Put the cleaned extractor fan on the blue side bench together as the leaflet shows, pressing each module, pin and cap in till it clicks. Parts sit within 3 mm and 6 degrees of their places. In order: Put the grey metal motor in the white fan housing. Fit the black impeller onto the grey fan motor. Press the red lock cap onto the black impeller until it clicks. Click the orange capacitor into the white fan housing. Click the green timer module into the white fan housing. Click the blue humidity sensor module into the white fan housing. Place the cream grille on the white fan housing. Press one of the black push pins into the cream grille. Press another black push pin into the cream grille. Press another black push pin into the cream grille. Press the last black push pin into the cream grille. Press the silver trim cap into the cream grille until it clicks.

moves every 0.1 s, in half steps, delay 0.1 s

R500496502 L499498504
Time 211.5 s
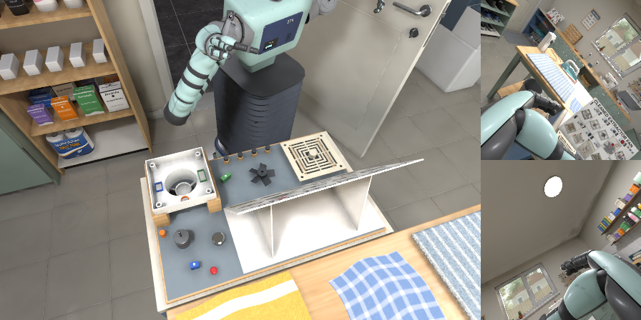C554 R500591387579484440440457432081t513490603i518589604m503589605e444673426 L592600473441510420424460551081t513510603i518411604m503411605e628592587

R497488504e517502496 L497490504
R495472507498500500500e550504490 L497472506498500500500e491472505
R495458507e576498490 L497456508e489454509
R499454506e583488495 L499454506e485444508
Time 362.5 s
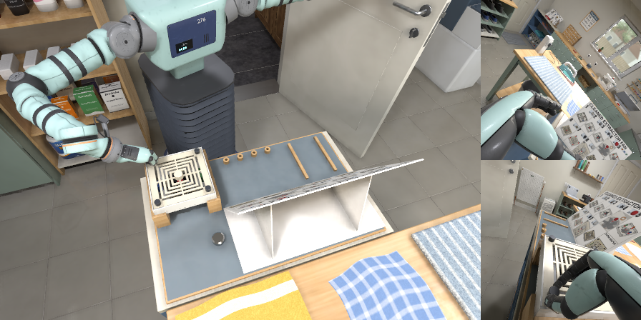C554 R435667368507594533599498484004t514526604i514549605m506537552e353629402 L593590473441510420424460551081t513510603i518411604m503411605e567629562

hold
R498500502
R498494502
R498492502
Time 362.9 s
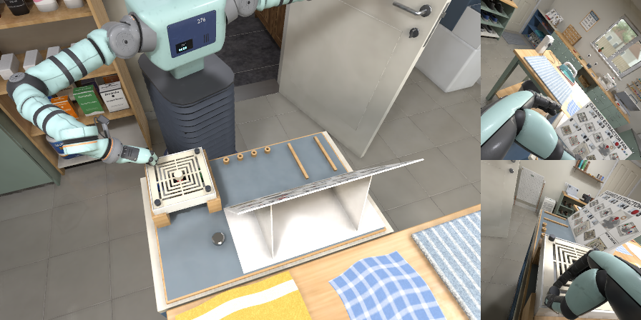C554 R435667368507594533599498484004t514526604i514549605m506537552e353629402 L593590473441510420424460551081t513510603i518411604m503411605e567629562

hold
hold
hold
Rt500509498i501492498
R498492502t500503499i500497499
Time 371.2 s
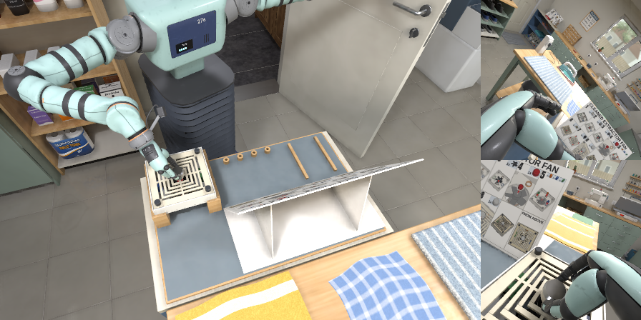C554 R455664358540591513532500405016t514519605i514558606m505538553e359621397 L593590473441510420424460551081t513510603i518411604m503411605e567629562

R498512502
R500512502
R500514502
hold
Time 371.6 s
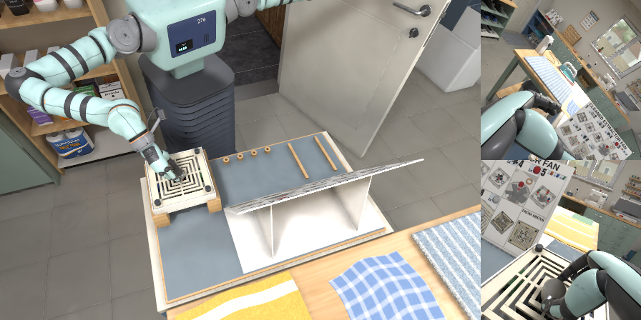C554 R455667358541591512532498405015t514520605i514558606m505538553e359622397 L593590473441510420424460551081t513510603i518411604m503411605e567629562

hold
R500502502
R500494502
R500494502
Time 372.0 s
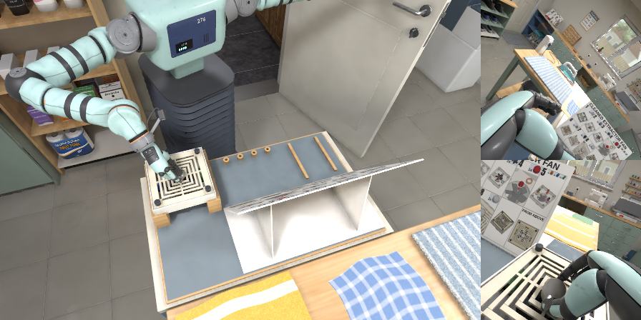C554 R455667358540591512532499405015t514520605i514558606m505538553e359622397 L593590473441510420424460551081t513510603i518411604m503411605e567629562

hold
hold
hold
hold
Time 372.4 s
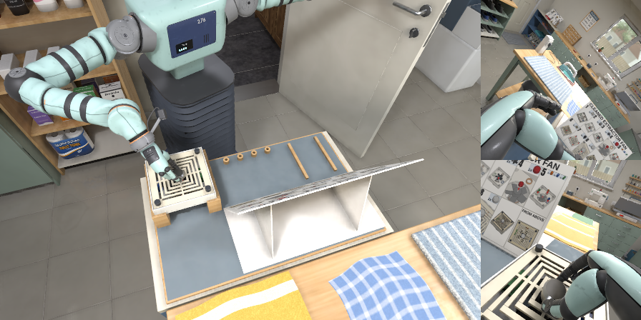C554 R455666358540591512532499405016t514520605i514558606m505538553e359622397 L593590473441510420424460551081t513510603i518411604m503411605e567629562

R498494502t501512497i501487496
Rt500504499i500496499
R498494502t500499500i500501500
Rt500499500i500501500
Rt500498500i500502500
Rt501498500i501502500
Rt500494500i500506500m500499502
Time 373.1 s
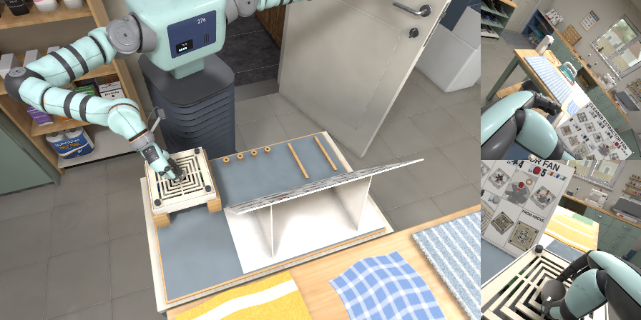C554 R455666358540591512532499405019t513517605i513561606m505538553e359621397 L593590473441510420424460551081t513510603i518411604m503411605e567629562

R498492502i500506500m500500505
R498480502t499496500m500500506
R498466498500502498500i499502500m500500505
R496452485503504494500m500500505
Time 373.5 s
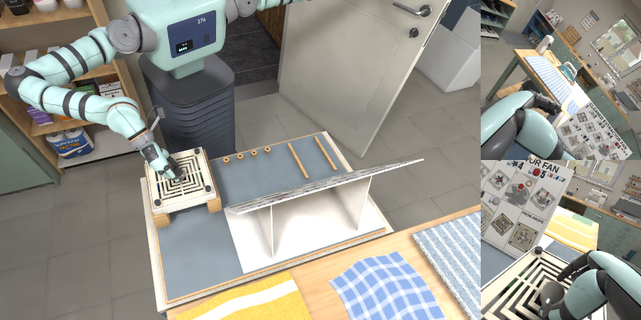C554 R455664358540591512532499405027t513512605i514566606m505537557e359620397 L593590473441510420424460551081t513510603i518411604m503411605e567629562

R493442473504506486500t499497500i499503500m500499504
R494436457505510478500t500492500i500508500
R493436447507514477500t500486500i500513500
R495438443507514475500t500484499i500516499
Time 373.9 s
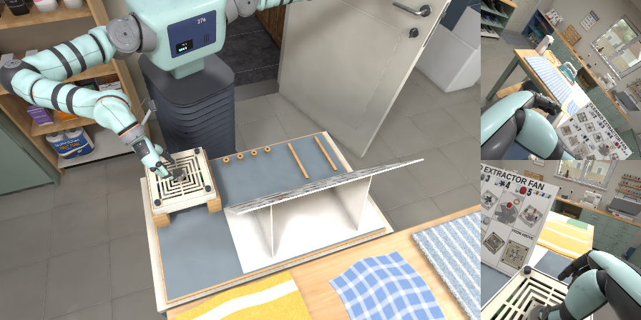C554 R455652352549586512527499404031t513509605i513570606m505536562e358617398 L593590473441510420424460551081t513510603i518411604m503411605e567629562

R497440443505514474500t500488499i500511499
R497444447505512476500
R497448457505510480500t500497500
R498462469502506488500
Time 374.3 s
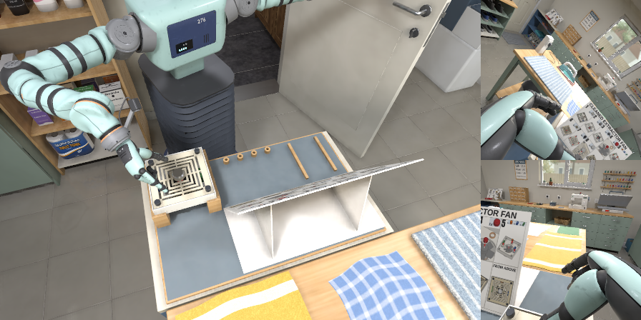C554 R455638338567574511516500401055t513493604i513585605m505536562e360617397 L593590473441510420424460551081t513510603i518411604m503411605e567629562

R498474484499504494500
R499486494
hold
R498498502500500500500
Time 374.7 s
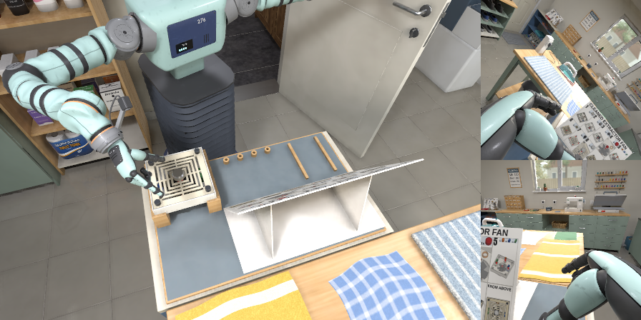C554 R455634334570571510514500401055t513493604i513585605m505536562e361617396 L593590473441510420424460551081t513510603i518411604m503411605e567629562

hold
hold
hold
hold
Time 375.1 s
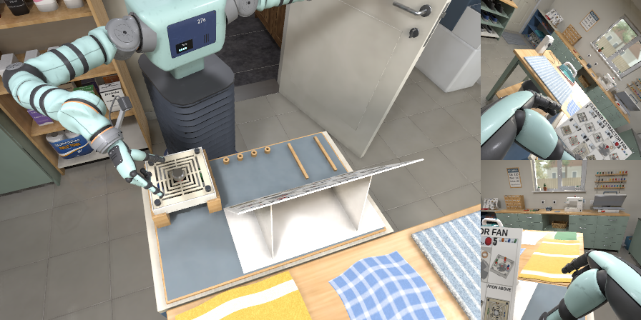C554 R455634334570571510514500401055t513493604i513585605m505536562e361617396 L593590473441510420424460551081t513510603i518411604m503411605e567629562

hold
hold
hold
hold
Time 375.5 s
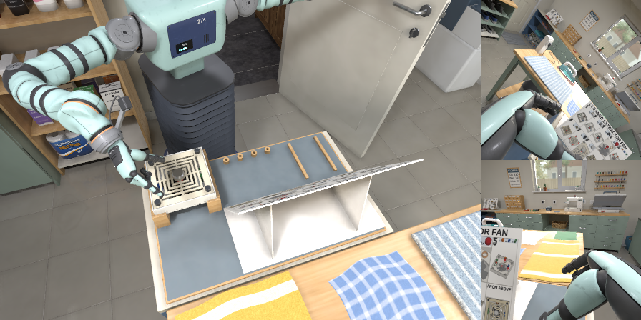C554 R455634334570571510514500401055t513493604i513585605m505536562e361617396 L593590473441510420424460551081t513510603i518411604m503411605e567629562

done
